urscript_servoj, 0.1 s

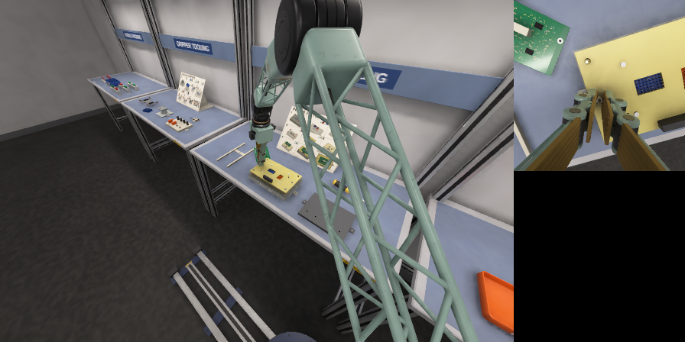R joints -38 51 79 0 50 78, 757 561 949, -1 -1 -100, -65 -76 1, 9. Torso joints 155. Camera 55 246 1590, 66 32 -68, 44 -90 0
servoj([-0.6583, 0.8913, 1.3820, -0.0037, 0.8784, 1.3658])
rq_move(242)
set_torso([0.155])

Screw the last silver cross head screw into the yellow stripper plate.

servoj([-0.6597, 0.8925, 1.3851, -0.0026, 0.8668, 1.7416])
rq_move(255)
